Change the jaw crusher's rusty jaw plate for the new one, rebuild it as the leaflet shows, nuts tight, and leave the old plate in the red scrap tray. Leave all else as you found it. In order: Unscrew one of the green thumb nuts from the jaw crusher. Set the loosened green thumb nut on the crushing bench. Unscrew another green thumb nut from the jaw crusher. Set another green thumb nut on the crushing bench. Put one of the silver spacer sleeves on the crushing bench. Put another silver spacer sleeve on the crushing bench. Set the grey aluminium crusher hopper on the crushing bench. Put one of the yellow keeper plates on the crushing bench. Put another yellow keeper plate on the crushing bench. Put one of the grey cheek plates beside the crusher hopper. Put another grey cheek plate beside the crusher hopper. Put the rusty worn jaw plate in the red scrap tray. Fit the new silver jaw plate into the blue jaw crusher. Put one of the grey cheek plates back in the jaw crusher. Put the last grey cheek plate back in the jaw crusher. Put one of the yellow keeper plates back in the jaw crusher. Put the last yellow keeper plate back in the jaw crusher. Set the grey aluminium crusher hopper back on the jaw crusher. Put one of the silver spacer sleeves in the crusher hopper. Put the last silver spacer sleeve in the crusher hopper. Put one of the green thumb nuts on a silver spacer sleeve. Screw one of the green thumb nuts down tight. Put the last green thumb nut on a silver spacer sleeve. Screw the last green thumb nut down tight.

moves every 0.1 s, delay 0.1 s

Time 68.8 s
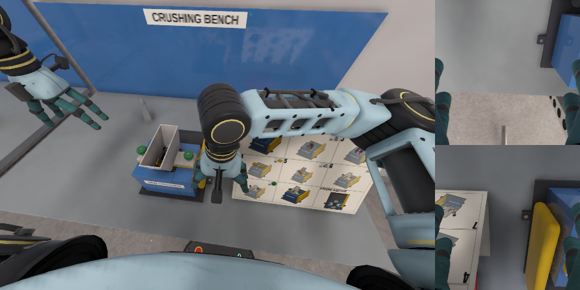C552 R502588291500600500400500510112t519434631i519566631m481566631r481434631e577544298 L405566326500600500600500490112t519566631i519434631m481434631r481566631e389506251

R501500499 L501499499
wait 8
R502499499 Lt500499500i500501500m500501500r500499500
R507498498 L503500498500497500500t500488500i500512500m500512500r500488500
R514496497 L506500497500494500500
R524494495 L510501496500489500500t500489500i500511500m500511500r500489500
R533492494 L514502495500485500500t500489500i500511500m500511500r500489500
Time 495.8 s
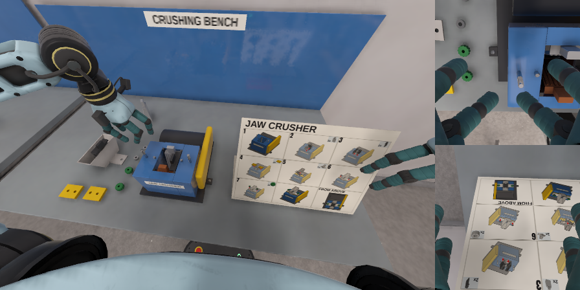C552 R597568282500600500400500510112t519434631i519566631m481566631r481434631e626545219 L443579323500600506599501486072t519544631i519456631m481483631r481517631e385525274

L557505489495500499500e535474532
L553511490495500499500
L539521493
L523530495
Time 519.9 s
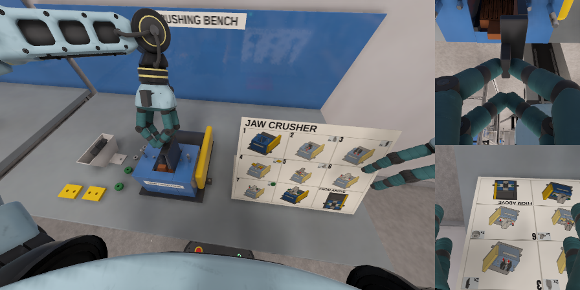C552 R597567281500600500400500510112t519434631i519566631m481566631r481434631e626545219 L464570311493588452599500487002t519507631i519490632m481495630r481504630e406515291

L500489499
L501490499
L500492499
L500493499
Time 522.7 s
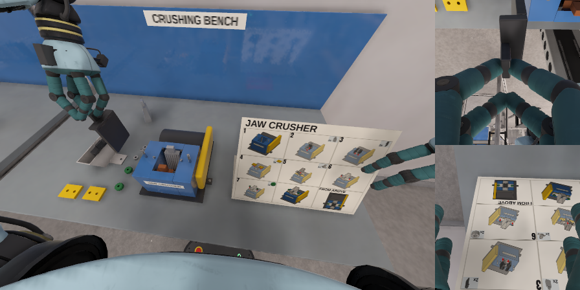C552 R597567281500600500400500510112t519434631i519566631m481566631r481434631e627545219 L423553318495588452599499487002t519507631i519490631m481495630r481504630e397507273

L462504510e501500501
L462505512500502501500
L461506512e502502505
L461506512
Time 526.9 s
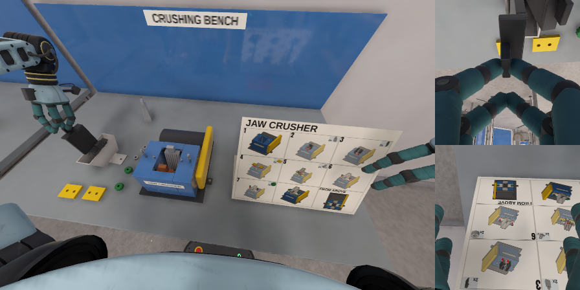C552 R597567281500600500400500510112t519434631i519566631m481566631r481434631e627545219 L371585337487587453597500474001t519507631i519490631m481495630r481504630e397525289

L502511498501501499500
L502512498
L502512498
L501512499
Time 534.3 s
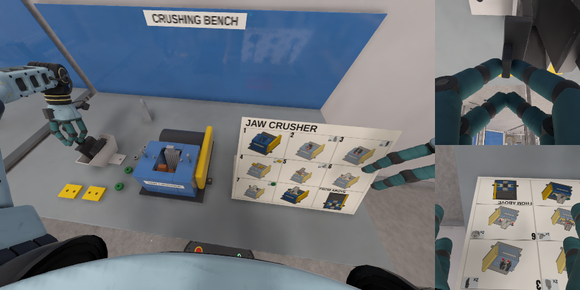C552 R597567281500600500400500510112t519434631i519566631m481566631r481434631e626545219 L367603338491588453598499481005t518509632i519488632m481493630r481506631e397535294

Lt500510499i500491499m500491500r500511500
Lt501509499i500493499
Lt501505499i500497499r500508500
Lt501500500i500501500m500497500
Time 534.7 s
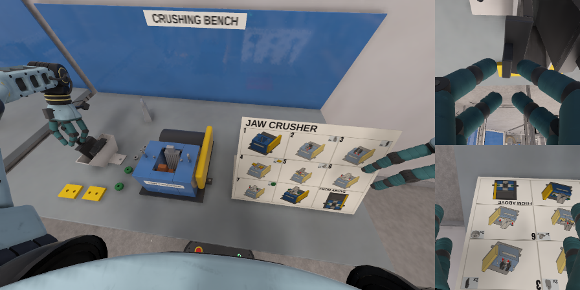C552 R597567281500600500400500510112t519434631i519566631m481566631r481434631e627545219 L367603338491588453598499481022t518519631i519481631m481485631r481515631e398535294

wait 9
L500500499
hold
hold
hold
L500496498
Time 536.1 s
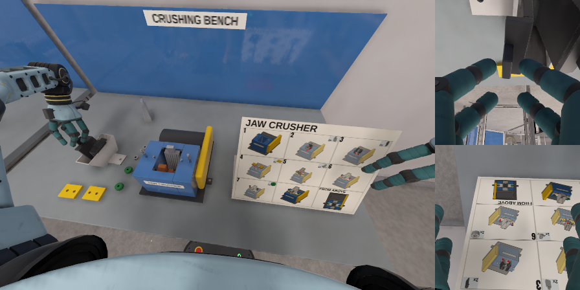C552 R597567281500600500400500510112t519434631i519566631m481566631r481434631e627545219 L367603338491588453598499481020t519518631i519482631m481483631r481518631e398535294

L500491497
L500484497
L501478498
L501474499502499500500
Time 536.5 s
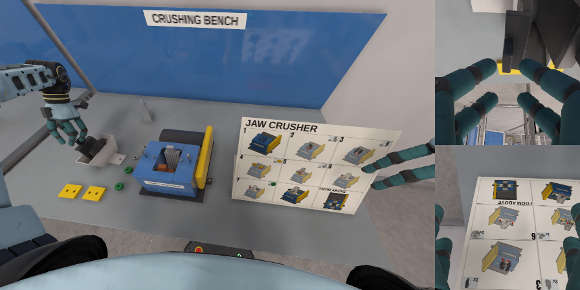C552 R597567281500600500400500510112t519434631i519566631m481566631r481434631e627545219 L367599337491588453598500481020t519518631i519482631m481483631r481518631e397533293

L501473499505499500500
L500475498509498499500
L500479498512498498500
L501481498514498497500
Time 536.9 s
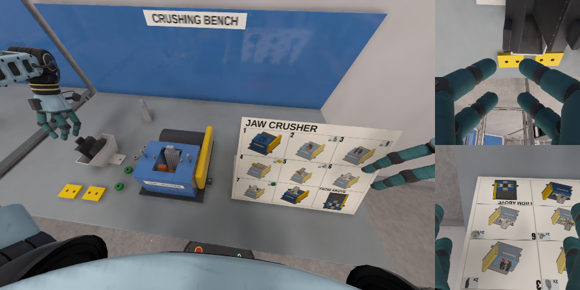C552 R597567281500600500400500510112t519434631i519566631m481566631r481434631e626545219 L367591338492591459598500482020t519518631i519482631m481483631r481518631e394526287

L501484498515498497500
L501485498514498498500
L501488499513498498500
L501491499510498498500
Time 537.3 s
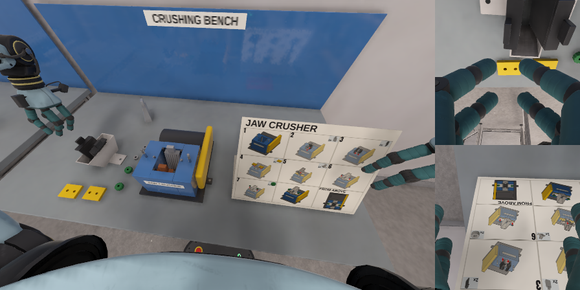C552 R597567282500600500400500510112t519434631i519566631m481566631r481434631e627545219 L367586338495597474599501484020t519518631i519482631m481483631r481518631e388523277

L501493499507499498500
hold
hold
hold
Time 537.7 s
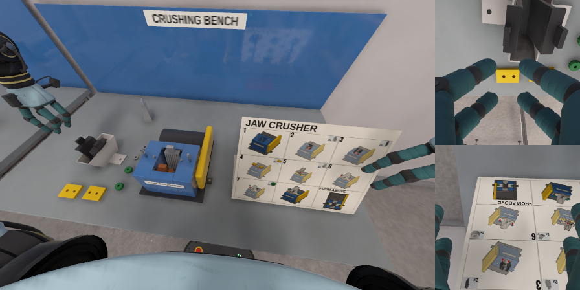C552 R597567282500600500400500510112t519434631i519566631m481566631r481434631e627545220 L368584338498598482599500485020t519518631i519482631m481483631r481518631e386523273

hold
R493500501500503500500t500512500i500488500m500488500r500512500
R484500504500506500500
R471500507500510500500t500511500i500489500m500489500r500511500
R461501510500513500500t500510499i500490499m500490499r500510499
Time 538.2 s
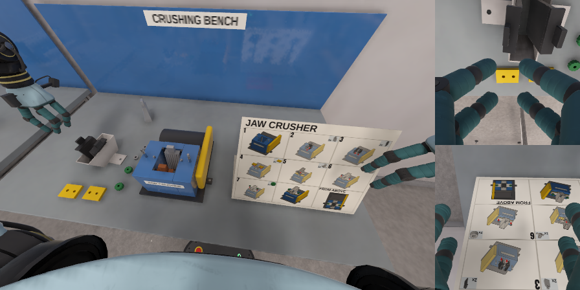C552 R594567283500600500401500514095t519445631i519556632m481556632r481444632e627545224 L368584338498598482599500485020t519518631i519482631m481483631r481518631e386523274

R452501512500516500500t500511500i500490500m500490500r500510500
R446501512500518501500t500511500i500489500m500489500r500511500
R443501511501519501500t500512500i500489500m500489500r500511500
R442501510501520501500t500512500i500489500m500489500r500511500
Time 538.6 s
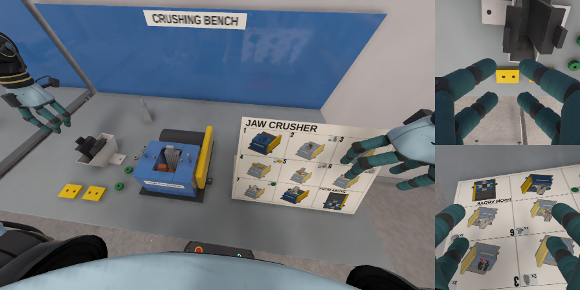C552 R578567287501600500405501532071t519457631i519545631m481545631r481455631e627546242 L368584338498598482599500485020t519518631i519482631m481483631r481518631e386523273

R442500511501520501500t500512500i500489500m500489500r500511500e481494563
R441499512500520501500t500512500i500489500m500489500r500511500e477482558
R441499513500520501500t500505500i500488500m500488500r500512500e472476554
R440500513500520501500t500505500i500495500m500495500r500505500e468472549
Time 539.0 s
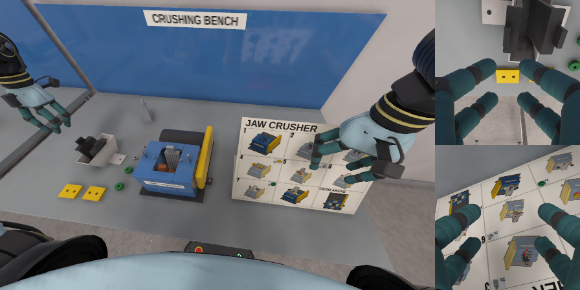C552 R559568291501600500415501553044t519472631i519532632m481532632r481468632e620542263 L368584338498598482599500485020t519518631i519482631m481483631r481518631e386523273

R441502513501520501500t500503500i500494500m500494500r500506500e465473544 L501499498
R443504512501520501500t500505499i500494499m500494499r500506499
R443505510501520501500t500512497i500482495m500482495r500518495
R442505509501521501500t500501500i500498500m500498500r500502500
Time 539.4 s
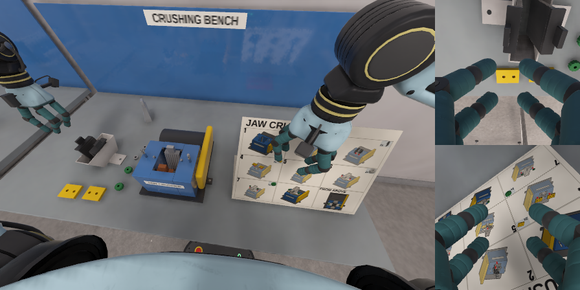C552 R539568296501600499430501571032t519477631i519525631m481525631r481475631e608533278 L368584338498598482599500485020t519518631i519482631m481483631r481518631e386522273

R442507507501521501500t500497501
R441509505501521501500e452486530
R441510504501520502500
R441509503501520502500i500502500m500502500r500498500
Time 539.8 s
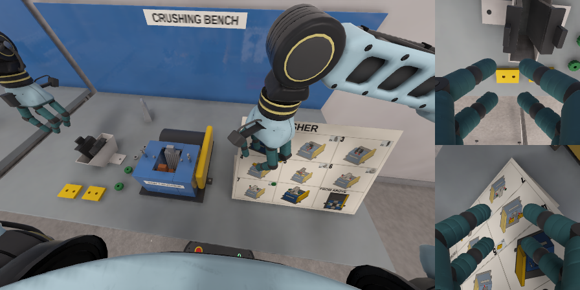C552 R519571299502600499448502586030t519476631i519523631m481523631r481477631e591529289 L368584338498598482599500485020t519518631i519482631m481483631r481518631e386522273

R442507504501520502500
R442506504501521501500
R443506505501521501500
R443508505501520501500e445494507
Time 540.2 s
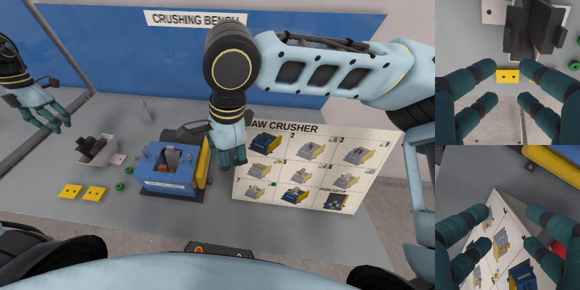C552 R500573301501600499470502595032t519476631i519524631m481524631r481476631e573527295 L368584338498598482599500485020t519518631i519482631m481483631r481518631e386523273

R442509505501520501500
R442510504502520501500
R444512504502520501500
R449516504502519502500
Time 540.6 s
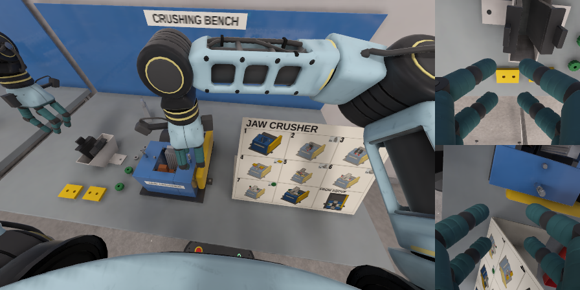C552 R480577303502600499493501600032t519476631i519524631m481524631r481476631e554526296 L368584338498598482599500485020t519518631i519482631m481483631r481518631e386523273

R458521503501516502500
R467524502501512502500
R477523501501508501500
R486519500501505501500
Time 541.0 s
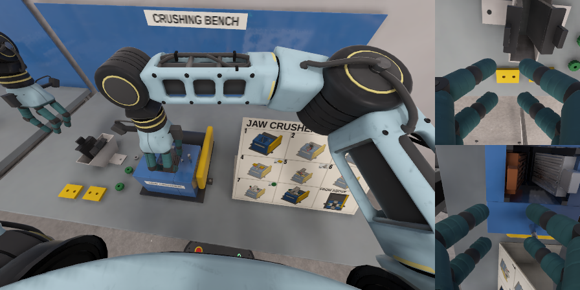C552 R466584304501600499510501599032t519476631i519524631m481524631r481476631e542530295 L368584338498598482599500485020t519518631i519482631m481483631r481518631e386522273

R493512500501503501500
hold
hold
hold
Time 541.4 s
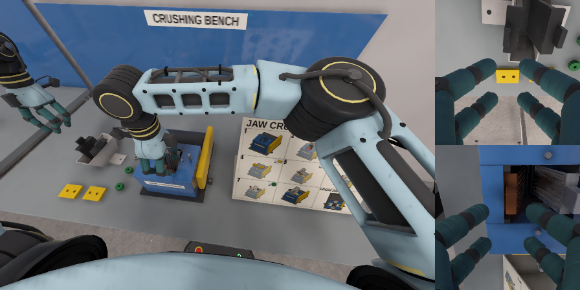C552 R464588304501600499514501599032t519476631i519524631m481524631r481476631e540531295 L368584338498598482599500485020t519518631i519482631m481483631r481518631e386522273

hold
hold
hold
R502499499
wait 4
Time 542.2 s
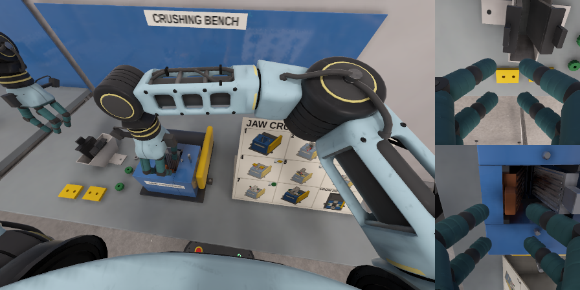C552 R464588304500600500514500599032t519476631i519524631m481524631r481476631e540531295 L368584338498598482599500485020t519518631i519482631m481483631r481518631e386522273

R501501498
R501502499
R501504499
R502506500
R502507501
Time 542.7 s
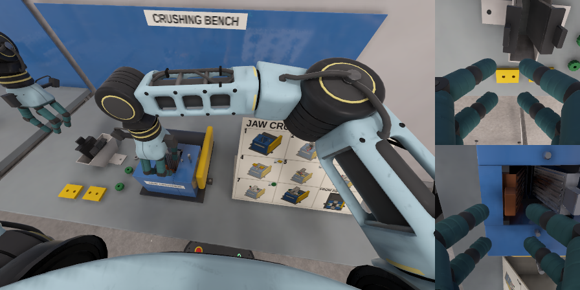C552 R464589304500600500514500599032t519476631i519524631m481524631r481476631e540532295 L368584338498598482599500485020t519518631i519482631m481483631r481518631e386522273

R502508501
R502508500
R502507500
R502507500
